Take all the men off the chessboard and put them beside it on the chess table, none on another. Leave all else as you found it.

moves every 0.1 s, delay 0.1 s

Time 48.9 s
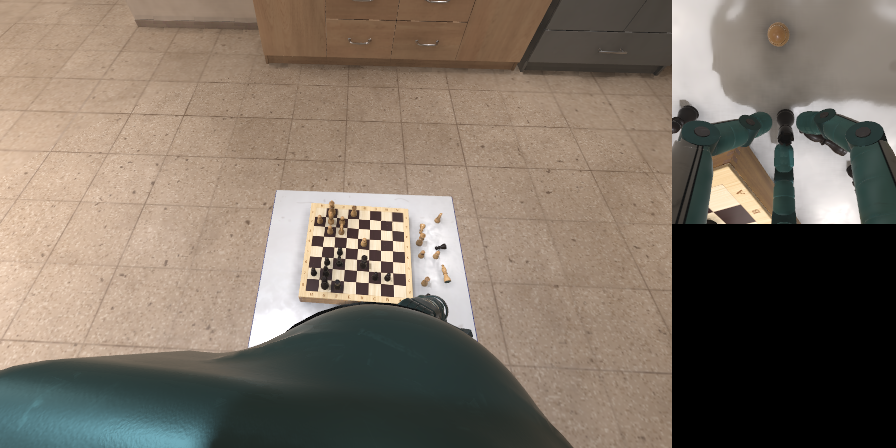C559 R551705295500600500416500446026t500479652i519511652m482510652e497647233

R496454510500509500500
R490459519499512501500
R485472531499514501500
R481487541500515500500
R478498547500513500500
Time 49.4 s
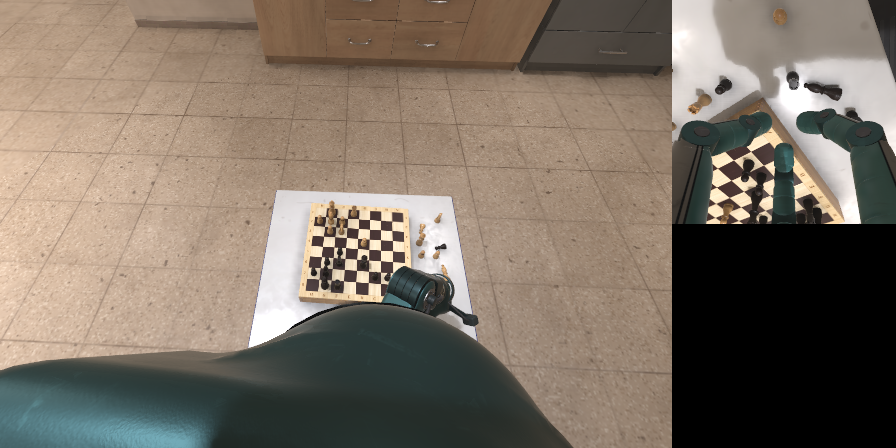C559 R547686305500600500407500464026t500479652i519511652m482510652e504649244

R477503548500509501500
R480507543500505501500
R484509536
R490506522
R496502509
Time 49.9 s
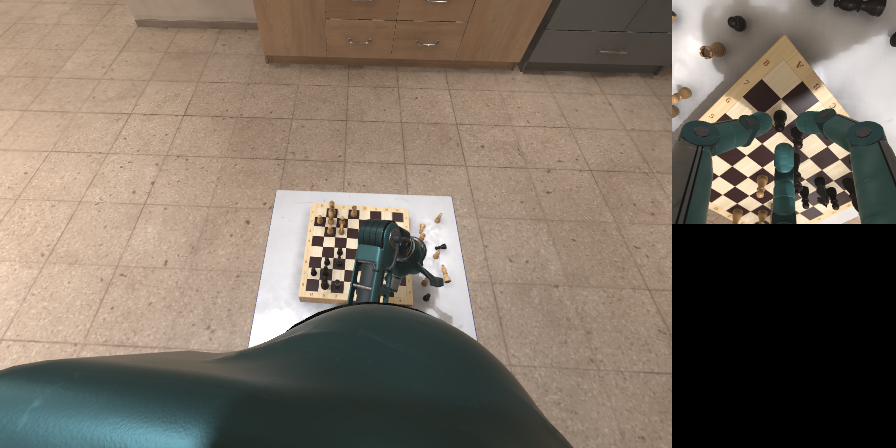C559 R537689327500600500403500476026t500479652i519511652m482510652e507647260

R499500501
R500500500500500500500
hold
R500501500
R500513500
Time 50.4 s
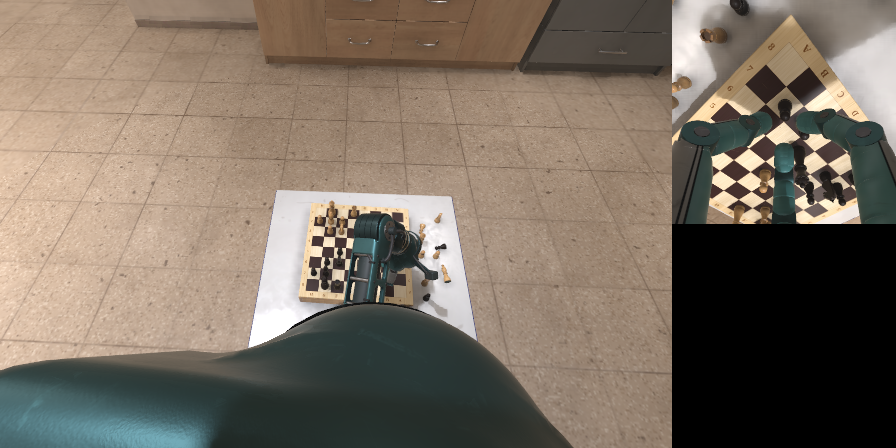C559 R536689328500600500403500476026t500479652i519511652m482510652e507647260

R500528500
R500529499
R500520499
R500510500
hold
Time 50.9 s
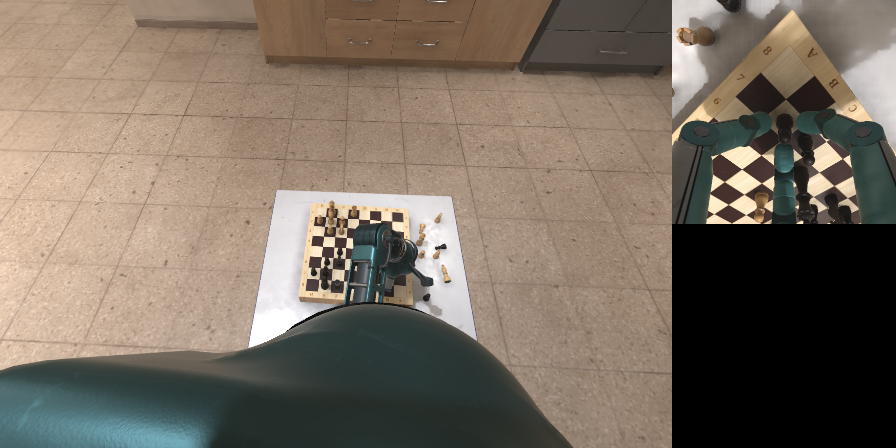C559 R536700328500600500403500476026t500479652i519511652m482510652e507647259

hold
hold
Rt500504500i497498500m503498500
Rm504498500
Rt500505500i496498500m504498500
Rt500505500i496498500m504498500
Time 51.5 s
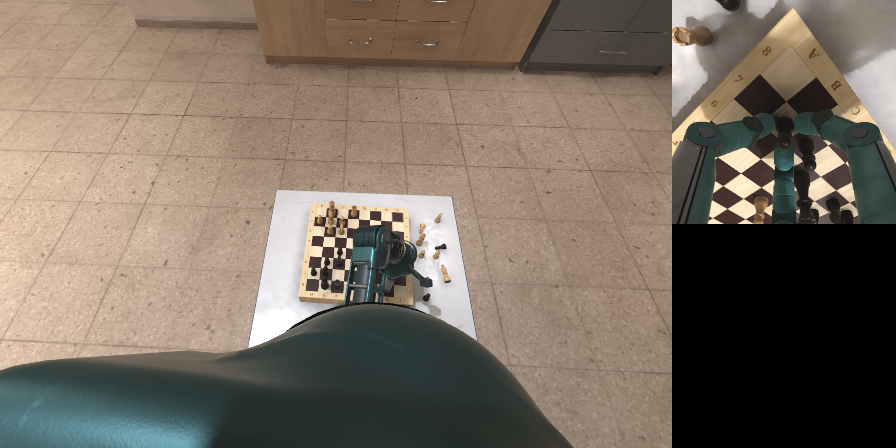C559 R536700328500600500403500476019t500483652i516509652m485509652e507647259

Rt500504500i496498500m504498500
Rt500505500i496498500m504498500
Rt500505500i496498500m504498500
Rt500505500i496498500m504498500
Rt500501499i499499499m502499499
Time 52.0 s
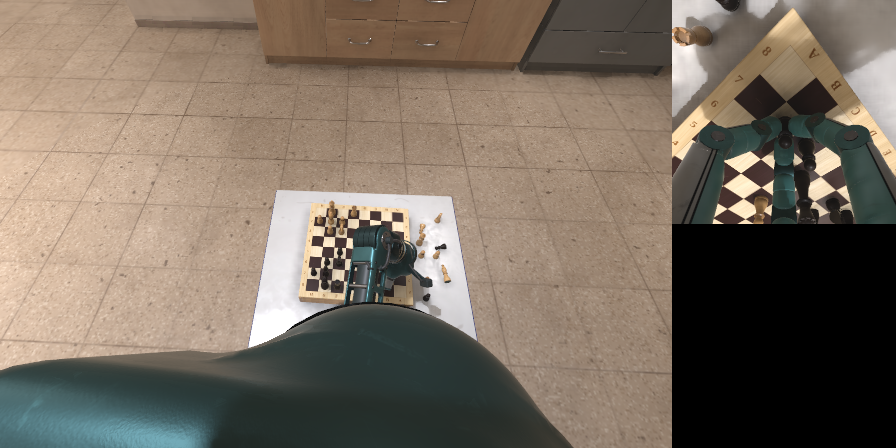C559 R536700328500600500403500476008t500489653i512507653m489506653e507647259

Rt500504497i494497496m506496496
Rt500508495i490494493m511494493
Rt500509495i488493493m512493492
R501498499m511493493
R504493497
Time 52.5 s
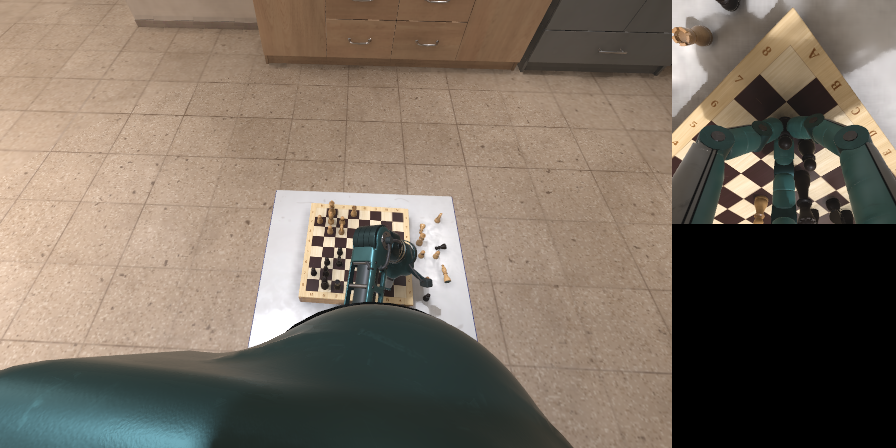C559 R536700328500600500403500476005t500490652i510506651m491505652e507647259

R510490491
R520490483500502500500
R529492476500504500500
R533495474500506500500
R533499474500507500500
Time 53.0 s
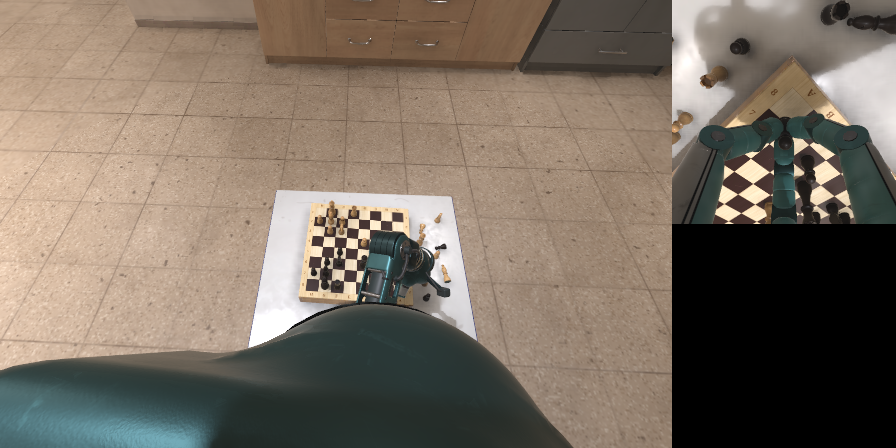C559 R547696319500600500402500481005t500490651i510506651m491505652e508648254

R533503474500507500500
R531509476499507499500
R526518479499508499500
R520526484500507499500
R511531491500505499500
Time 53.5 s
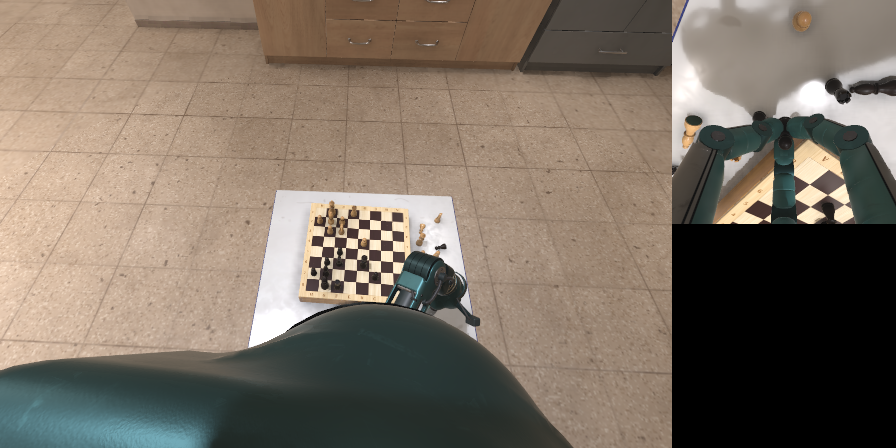C559 R562703307499600500400499494005t500490651i510506651m491505652e509648251

R504530497500504499500
R500521500
R499512500
R499505500500500500500
hold
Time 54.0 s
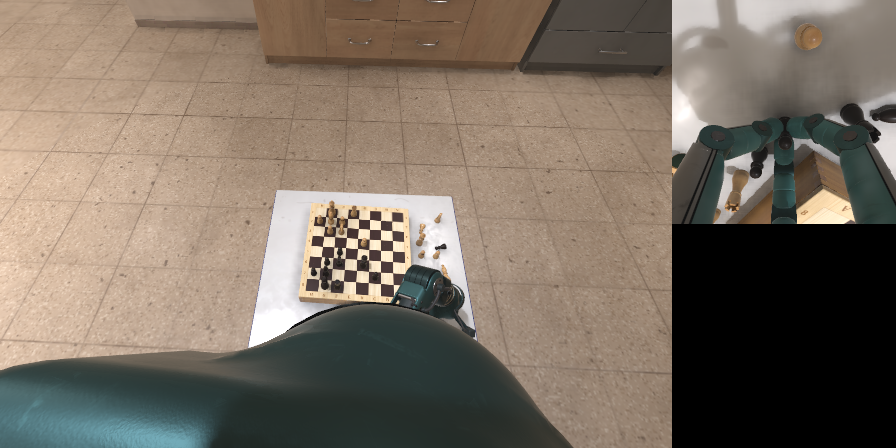C559 R563712306500600500400500497005t500490651i510506651m491505652e509648251

hold
Rt500507497i491494495m509494495
Rt500503499i496498498m504498498
Rt500499500i501500500m499500500
hold
Rt500498500i501501500m499501500
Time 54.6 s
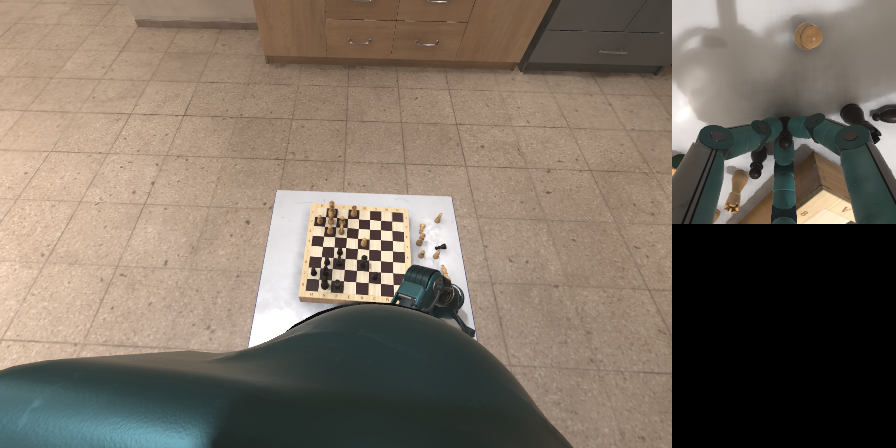C559 R563712306500600500400500497009t500488652i512507652m489506652e509648251

Rt500498500i502501500m498501500
Rt500495500i504502500m496503500
Rt500492500i507504500m493504500
Ri505503500
Ri503502501
R500499500
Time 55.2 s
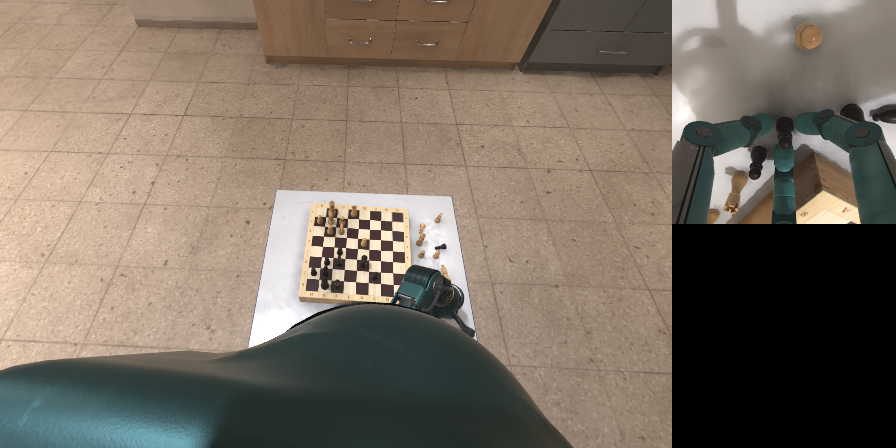C559 R563712306500600500400500497025t500480652i518510652m482510652e509648251

R500491500
R499481500500499500500
R494474504500494500500
R487471509500487500500
R479474514500483500500
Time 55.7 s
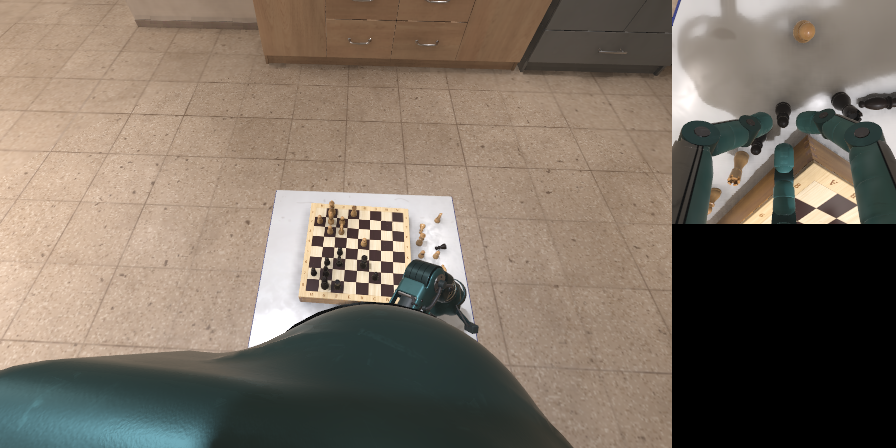C559 R560702308500600500401500488025t500479652i519511653m482511652e508648250

R474479516500482500500
R472483517500481501500
R472485518500482501500
R471487519500482500500
R470489520500482500500
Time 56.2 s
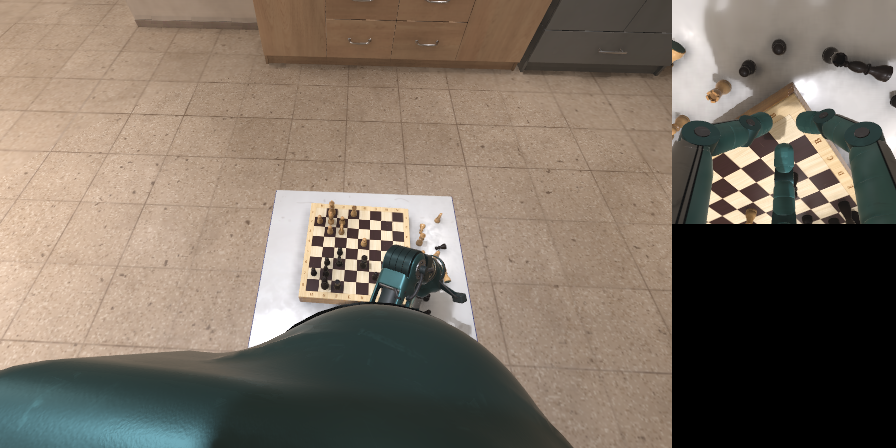C559 R546693317501600500410501457026t500479652i519511653m482511652e506648249

R469491520500482501500
R468491520500482501500
R469493519500488501500
R470496518
R480499512
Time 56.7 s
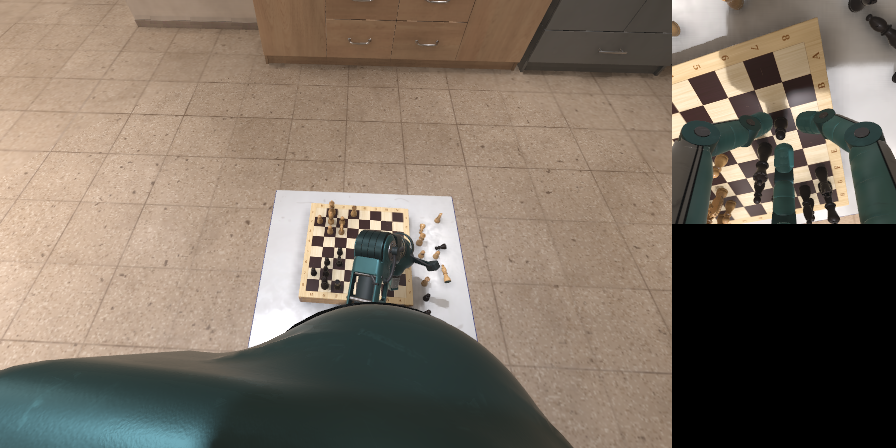C559 R529689327500600500423500436026t500479652i519511653m482511652e506648253

R492500505500500500500
hold
hold
R500515500
R500530500
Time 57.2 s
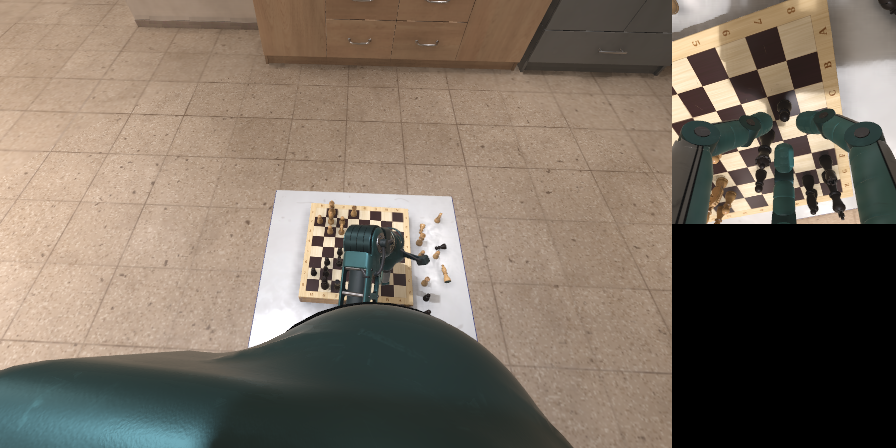C559 R527691329500600500423500436026t500479652i518511653m482511652e506648253

R500529500
R500517500
R500507500
hold
hold
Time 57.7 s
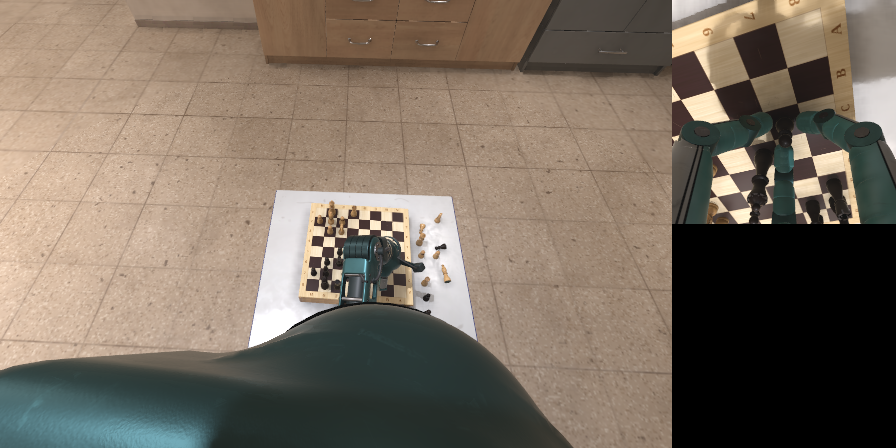C559 R527700329500600500423500436026t500479652i518511653m482511652e506648252

Rt500502501i497498500m502499501
Rt500504501i495497500m504498501
Rt500504500m504498500
Rt500506500i495497500m505497500
Rt500506500i495497500m505497500
Rt500505500i495497500m505497500
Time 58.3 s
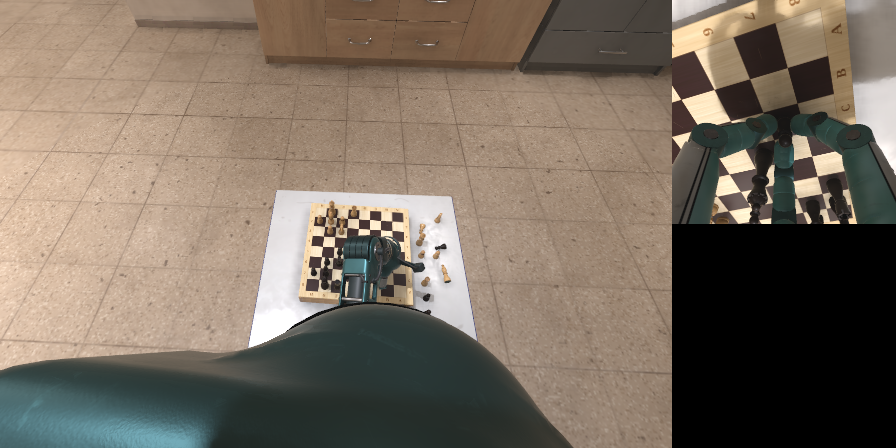C559 R527700329500600500423500436012t500486653i512507653m487507653e506648252

Rt500506500i495497500m505497500
Rt500502499i498499499m502499499
Rt500504497i494496496m506496496
Rt500508495i489494493m511494493
R500499500t500510495i487492492m514492492
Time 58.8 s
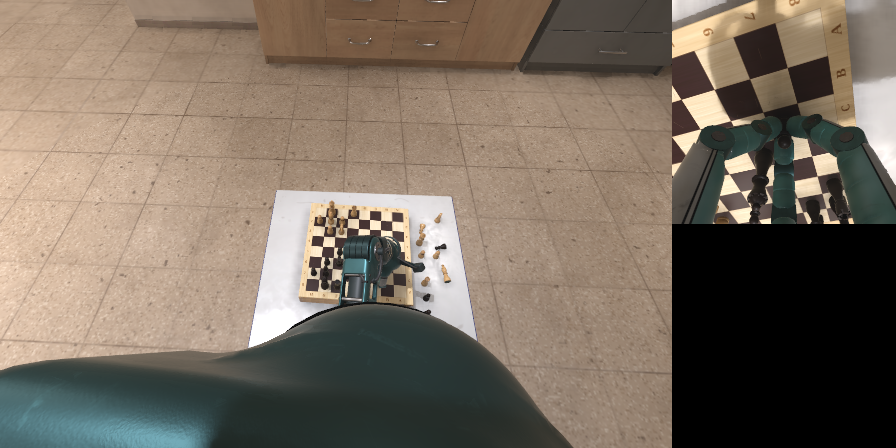C559 R527700329500600500423500436006t500489652i510506653m490506653e506648252

R500494499m513493492
R497488497
R488485488500501500500
R478486478500503500500m512493493
R469495470500505500500
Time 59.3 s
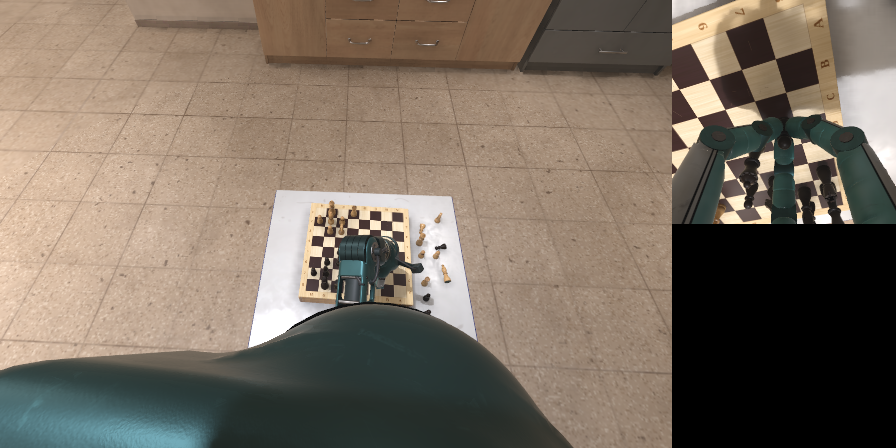C560 R523694324500600500422500438005t500490652i509505652m490506652e505648248

R464505466500506501500
R464512464499506501500
R465516465499507501500
R466520467500507500500
R467524470500507500500
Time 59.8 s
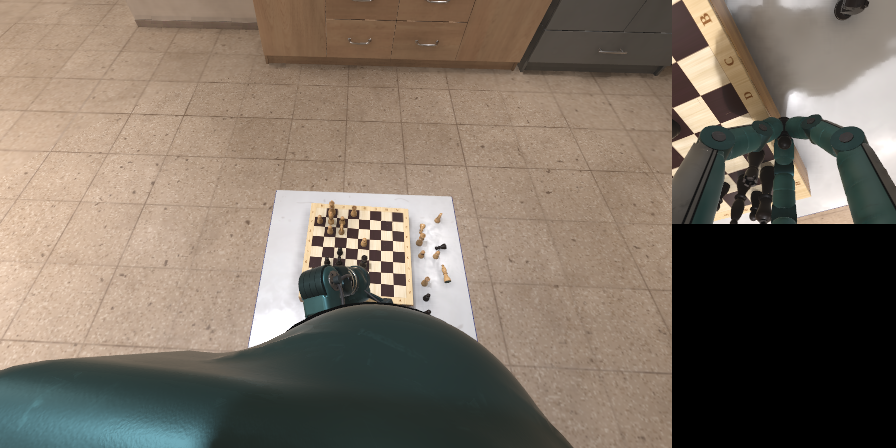C559 R504700306500600501415501448005t500490652i509505652m490506652e508648233

R474527476499506501500
R483528484499504501500
R492522492
R497514497
R500507500
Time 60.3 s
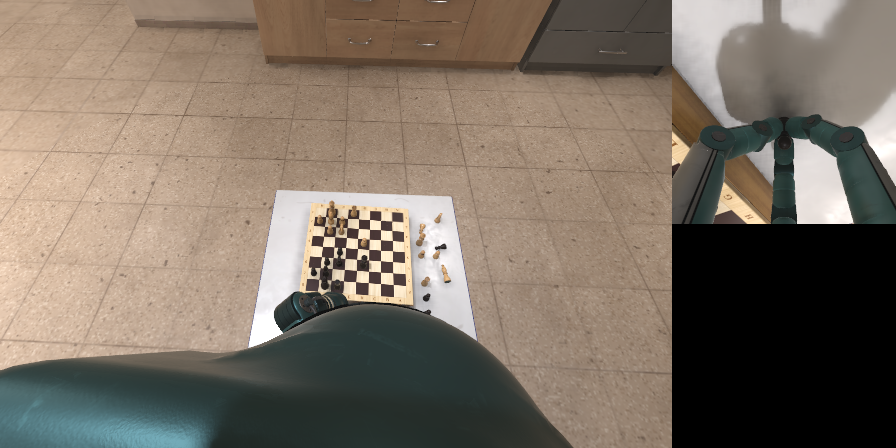C559 R496712298500600500412500453005t500490652i509505652m490506652e511647232

hold
hold
R500500500
hold
hold
hold
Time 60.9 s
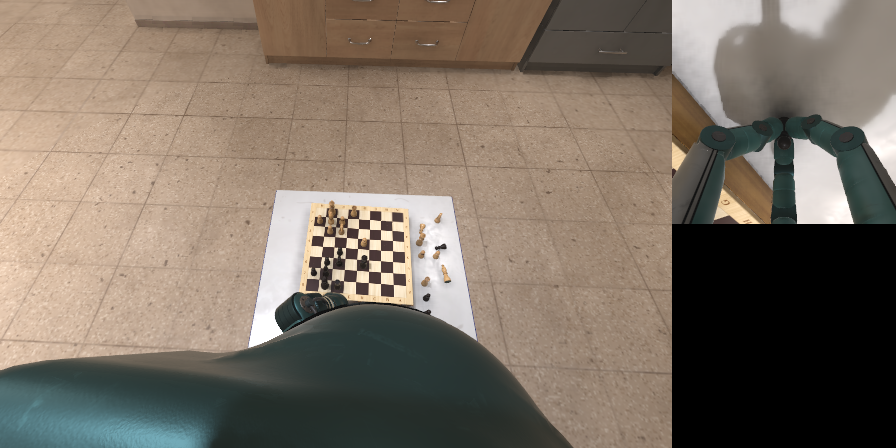C559 R496712298500600500412500453007t500489652i510506653m489506653e511647232

Rt500508496i490494494m510494494
Rt500503499i496497498m504497498
Rt500499500i501500500m499500500
Rt500499500
Rt500498500i501501500m499501500
Rt500498500i502501500m498501500
Rt500496500i504502500m496502500
Rt500492500i508504500m493504500
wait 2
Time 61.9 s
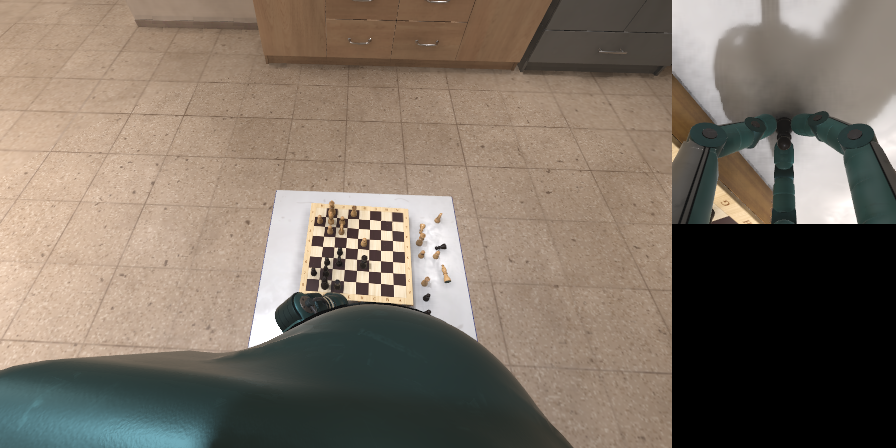C559 R496712298500600500412500453023t500480652i517510653m483510653e511647232

Rm499501500
hold
hold
R500492500
R501481501
R500470506500498500500
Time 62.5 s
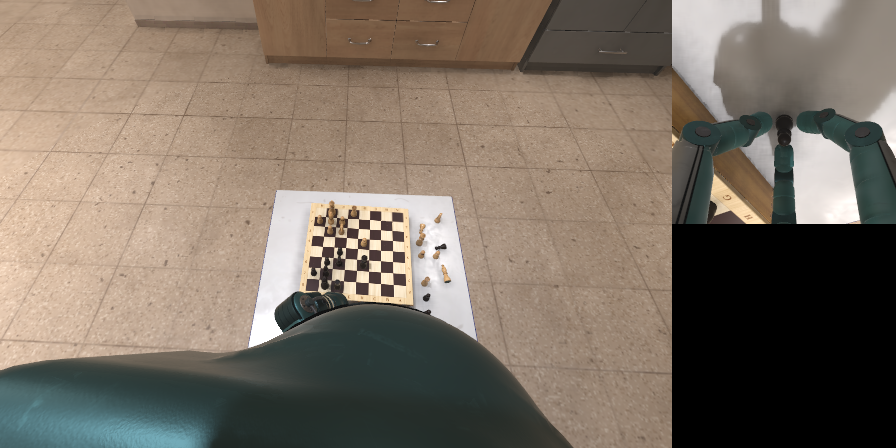C559 R496709298500600500412500453026t500479652i519511653m481511653e511647231

R498462513500494500500
R496461521500492500500
R496464527499492500500
R495468531499492500500
R494471533500492500500
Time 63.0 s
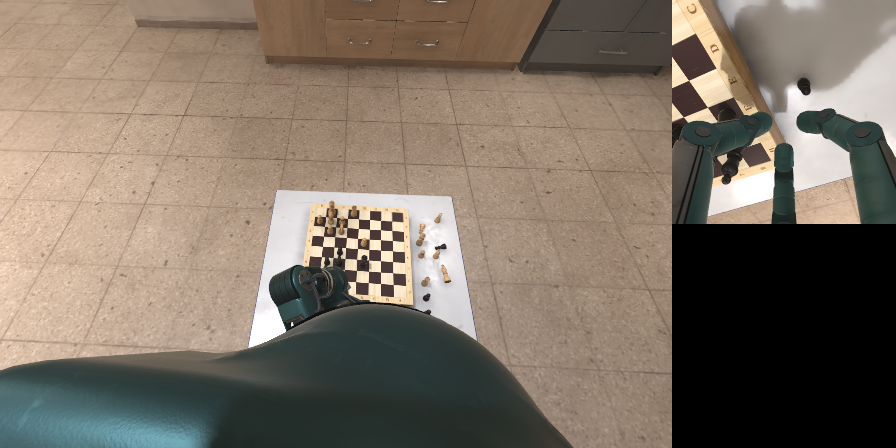C559 R495690310500600500419499442026t500479652i519511653m481511653e506648241

R494475533
R495479532500498500500
R497487521
R499495509
hold
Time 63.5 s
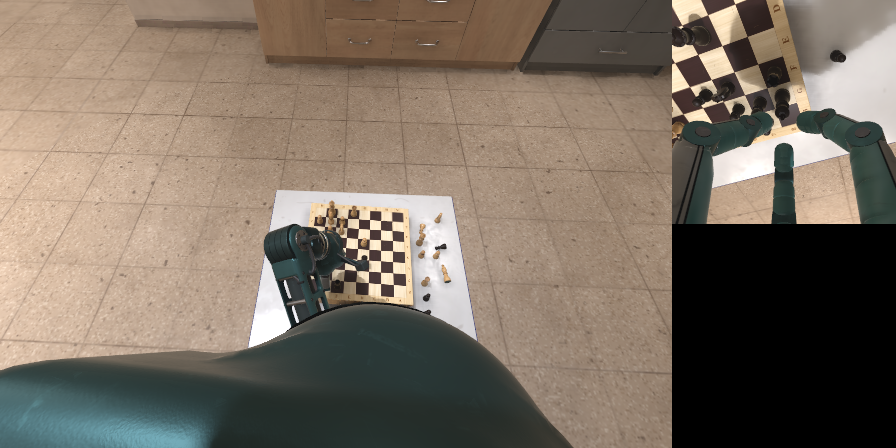C560 R493681322500600499422499438026t500479652i519511653m481511653e501648254

hold
R500520500
R499537500
R500534500
R500519500
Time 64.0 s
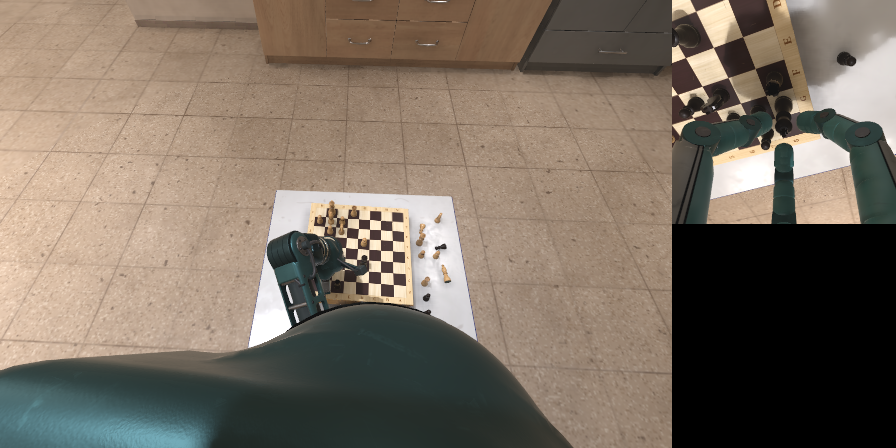C559 R493692322500600499421499438026t500479652i519511653m481511653e502648252

R500508500
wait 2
Rt500503500i497498500m503498500
Rt500505500i495497500m505497500
Rt500505500
Rt500505500i495497500m505497500
